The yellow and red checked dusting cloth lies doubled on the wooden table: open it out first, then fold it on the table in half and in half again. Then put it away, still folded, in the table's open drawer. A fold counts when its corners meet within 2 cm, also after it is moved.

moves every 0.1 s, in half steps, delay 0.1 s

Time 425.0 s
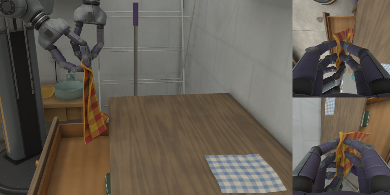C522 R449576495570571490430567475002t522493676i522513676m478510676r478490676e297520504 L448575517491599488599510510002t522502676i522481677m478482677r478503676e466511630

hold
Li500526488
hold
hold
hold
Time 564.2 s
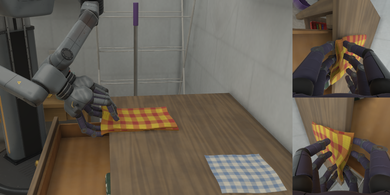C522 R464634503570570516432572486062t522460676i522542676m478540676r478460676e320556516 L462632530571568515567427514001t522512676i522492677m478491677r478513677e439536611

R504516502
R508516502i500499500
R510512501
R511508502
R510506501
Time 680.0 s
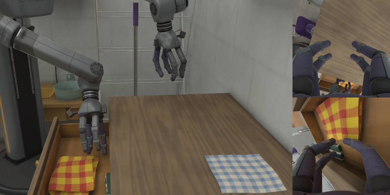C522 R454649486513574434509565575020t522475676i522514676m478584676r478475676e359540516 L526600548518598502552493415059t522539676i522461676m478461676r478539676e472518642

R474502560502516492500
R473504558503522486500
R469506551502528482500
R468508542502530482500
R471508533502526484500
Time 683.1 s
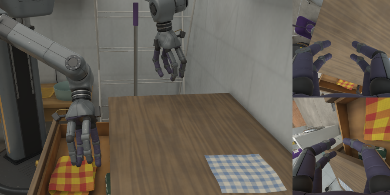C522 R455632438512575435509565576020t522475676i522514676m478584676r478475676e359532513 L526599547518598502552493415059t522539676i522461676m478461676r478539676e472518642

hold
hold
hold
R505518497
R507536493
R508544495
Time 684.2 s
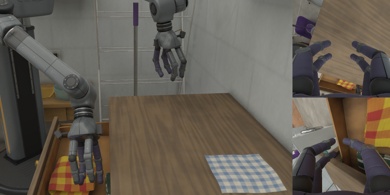C522 R457645435512575435509565576020t522475676i522514676m478584676r478475676e371541524 L526599547518598502552493415059t522539676i522461676m478461676r478539676e472518642

R498516501
hold
hold
hold
R495498496
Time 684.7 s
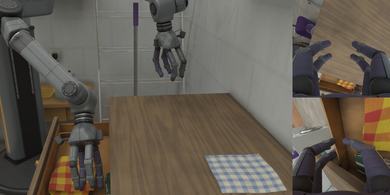C522 R457649435512575435509565576020t522475676i522514676m478584676r478475676e375543530 L526600547518598502552493415059t522539676i522461676m478461676r478539676e472518642

R491498494
R487500491
R488500493
R488500493
R490498492
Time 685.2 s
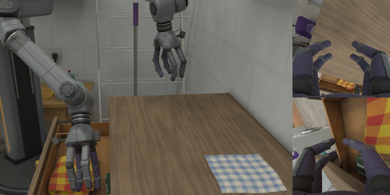C522 R455649433512575434509565576020t522475676i522514676m478584676r478475676e372543527 L526599547518598502552493415059t522539676i522461676m478461676r478539676e472518642

R490500492
R488500493
hold
hold
hold
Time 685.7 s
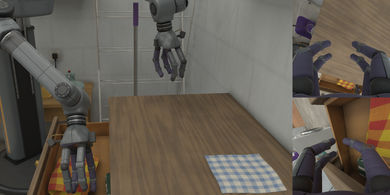C522 R452649431512574434509565576020t522475676i522514676m478584676r478475676e370542524 L526599547518598502552493415059t522539676i522461676m478461676r478539676e472518642

hold
R515496497
R523496499
R520488506
R513480506e498488489
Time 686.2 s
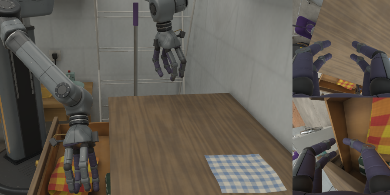C522 R455649431513575435509565576020t522475676i522514676m478584676r478475676e376543530 L526599547518598502552493415059t522539676i522461676m478461676r478539676e472518642

R509472503e484478472
R503464505e468468454
R498456508500500500500
R496454512
R492458517
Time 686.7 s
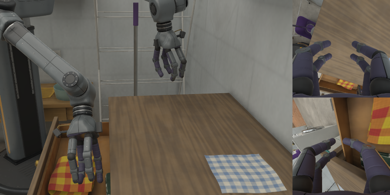C522 R457640433513574434509565575020t522475676i522514676m478584676r478475676e370536521 L526599547518598502552493415059t522539676i522461676m478461676r478539676e472518642

R491462520
R491470515
hold
hold
R501500502
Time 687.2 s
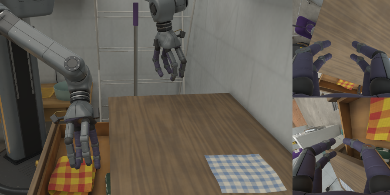C522 R455632436513574434509565575020t522475676i522514676m478584676r478475676e362528513 L526599547518598502552493415059t522539676i522461676m478461676r478539676e472518642

hold
R500498500
hold
Rt500507500i500507500m500496500r500492500
Rt500526492i500510500m500488502r500484502
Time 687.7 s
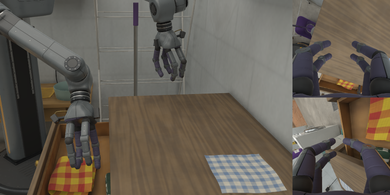C522 R455631437513574434509565575020t522475676i522514676m478584676r478475676e362528513 L526599547518598502552493415059t522539676i522461676m478461676r478539676e472518642

R500500500t500534482i500519505m500480505r500483502
Rt500533479i500520504m500480504r500483501
Rt500527479i500520503m500479502r500485499
Rt500519485i500520502m500484501r500486499
Ri500520500m500487499r500488498
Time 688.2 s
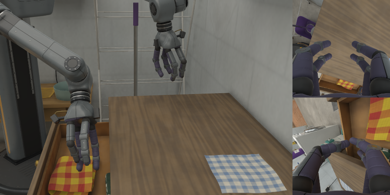C522 R455632437513574434509565575000t522517654i522537680m478560681r478453677e362528513 L526599547518598502552493415059t522539676i522461676m478461676r478539676e472518642

Rt500504496i500521500m500490499r500493499
Rt500501495i500521498m500493498
Rt500499497i500520497m500493498
Rt500498498i500516496m500494498
Rt500498498i500512497m500494498
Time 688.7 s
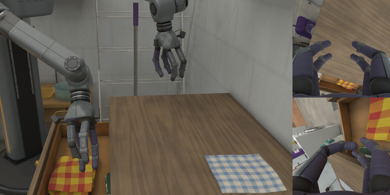C522 R455632437513574434509565575021t522529643i522568680m478544679r478442676e362528513 L526599547518598502552493415059t522539676i522461676m478461676r478539676e472518642

Rt500499497i500507498m500495498
R498500501t500501496
R492504517509506499500t500501495i500501499
R483510540521512496500t500501495
R476514556527516494500t500501495
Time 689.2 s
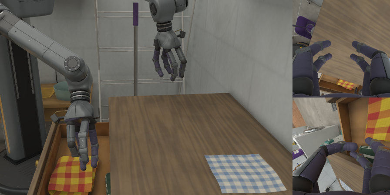C522 R455632437512575435509565576033t522527639i522580677m478537676r478442676e361528513 L526600547518598502552493415059t522539676i522461676m478461676r478539676e472518642

R474516562528518496500
R475520568529520498500
R474526574529520498500
R474528581531520499500t500500501
R472528585529518500500
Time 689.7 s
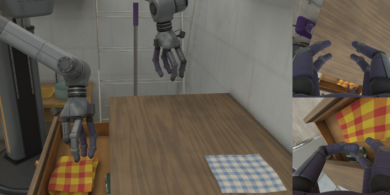C522 R448638456506590456527541587032t522529633i522580676m478537676r478442676e353529509 L526599547518598502552493415059t522539676i522461676m478461676r478539676e472518642

R475528590527516502500t500500502
R478526591524516504500t500500501
R481528588521514503500t500500497
R484532582518512502500
R489542560513508501500
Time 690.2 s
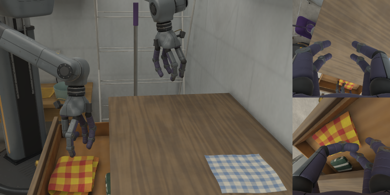C522 R441645481500597478540521589032t522529634i522580676m478537676r478442676e348533508 L526599547518598502552493415059t522539676i522461676m478461676r478539676e472518642

R494552535506502501500t500499499
R498550516
R500540507
R499524503
hold
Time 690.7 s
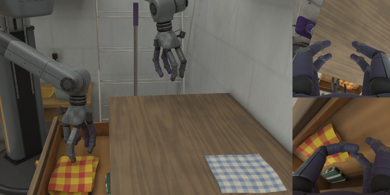C522 R439658490498599483543516589033t522528631i522580676m478537676r478442676e350539512 L526600547518598502552493415059t522539676i522461676m478461676r478539676e472518642

Rt500501501
hold
Rt500501502
R500500493t500500502
R500498486t500500502
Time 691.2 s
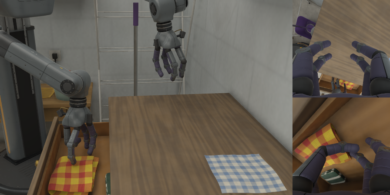C522 R439659491498599483543516589032t522529633i522580676m478537676r478442676e350540512 L526599547518598502552493415059t522539676i522461676m478461676r478539676e472518642

R502498484t500500502
R504498483t500500501
R501498483t500500497
R501498483
Rt500499497
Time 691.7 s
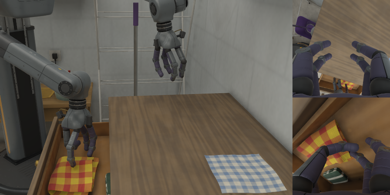C522 R440659486498599483543516589032t522529634i522580676m478537676r478442676e351540512 L526599547518598502552493415059t522539676i522461676m478461676r478539676e472518642

R501500497t500499498
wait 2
Rt500500501
hold
R499498503
R499494510t500501501
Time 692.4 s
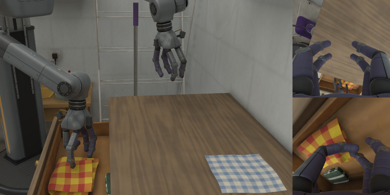C522 R440658485498599483543516589033t522528631i522580676m478537676r478442676e351540513 L526599547518598502552493415059t522539676i522461676m478461676r478539676e472518642

R500488514503500501500t500501502
R500482507509500499500
R501480502512500497500t500500502
R502488499t500500502
Rt500500501
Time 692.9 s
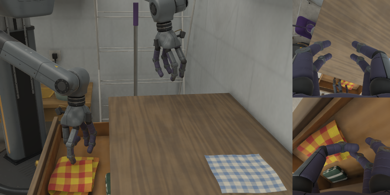C522 R440655487499599489543510590032t522529634i522580676m478537676r478442676e349539511 L526599547518598502552493415059t522539676i522461676m478461676r478539676e472518642

Rt500500497
hold
R501500497503502501500t500499497
R502500484506504498500
R505500475511506498500
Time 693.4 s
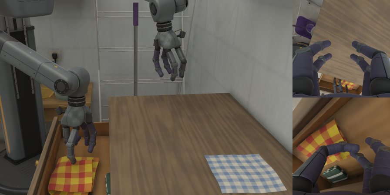C522 R441655487499600491544509590032t522528631i522580676m478537676r478442676e349539511 L526599548518598502552493415059t522539676i522461676m478461676r478539676e472518642

R506504472513506499500
R508508476513506499500
R506514484511506498500t500500501
R505516492506504498500
Rt500501501
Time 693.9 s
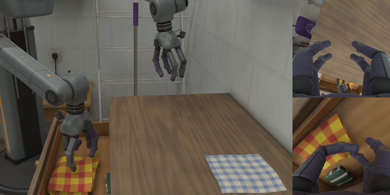C522 R442657481500600502549498587033t522528632i522580676m478537676r478442676e354542515 L526600547518598502552493415059t522539676i522461676m478461676r478539676e472518642

Rt500501501
Rt500501502
Rt500500502
R500502500t500500502
R500504500
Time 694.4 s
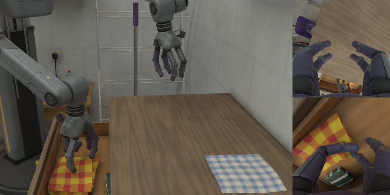C522 R442658481500600502549498587032t522529634i522580676m478537676r478442676e355543516 L526599547518598502552493415059t522539676i522461676m478461676r478539676e472518642

R500506500t500500497
R500508500
Rt500499497
R500502500
hold
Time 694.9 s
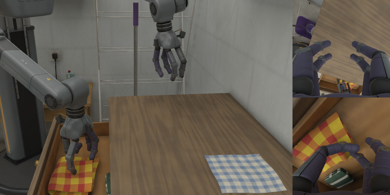C522 R442659481500600502549498587032t522528632i522580676m478537676r478442676e356544517 L526599547518598502552493415059t522539676i522461676m478461676r478539676e472518642

hold
R498504501
R498506501
Rt500500501
Rt500501501
Rt500501502
hold
R500502500t500500502
R500504500t500500502
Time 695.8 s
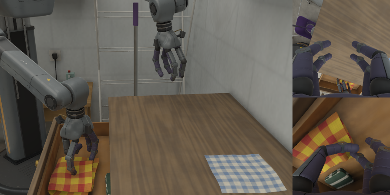C522 R442660481501600502549498587032t522529633i522580676m478537676r478442676e356544517 L526599547518598502552493415059t522539676i522461676m478461676r478539676e472518642

R500506500t500500501
Rt500500497
hold
Rt500499497
hold
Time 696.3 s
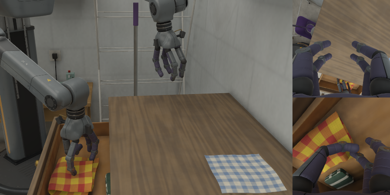C522 R442660481500600502549498587032t522529633i522580676m478536676r478442676e357545517 L526599548518598502552493415059t522539676i522461676m478461676r478539676e472518642

Rm500512500
Rm500517501
Rm500517500
Rm500513500
Rt500501501
R498502501
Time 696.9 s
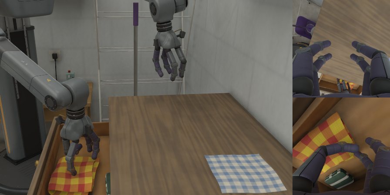C522 R442660481500600502549498587033t522528631i522580676m478552676r478442676e357545517 L526599547518598502552493415059t522539676i522461676m478461676r478539676e472518642

Rt500501502
Rt500500504
Rt500500507
Rt500500508
hold
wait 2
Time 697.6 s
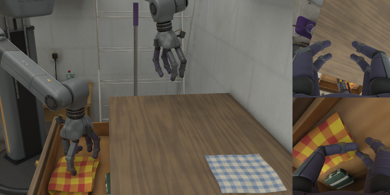C522 R442660481500600502549498587032t522529642i522580676m478556676r478442676e356545517 L526599548518598502552493415059t522539676i522461676m478461676r478539676e472518642

R500496500
R500490500
R498482501
R498476501
R500474500
R500478500
